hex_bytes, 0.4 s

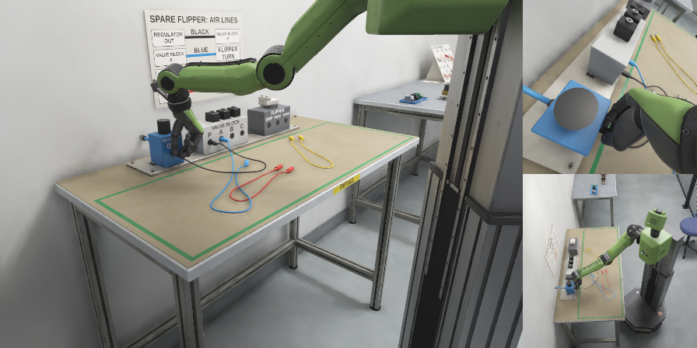R -246 341 1031, -35 91 -24, 65 41 64, 7, tips 15 34 124, 24 57 126, 6 54 125, -10 40 61. Base. Camera 1245, 0 37 93, 100 1 0

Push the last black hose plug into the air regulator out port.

8107E77FF800800800FFF80D8807B57F77C27E87FB7C27DC8008147DB800800800
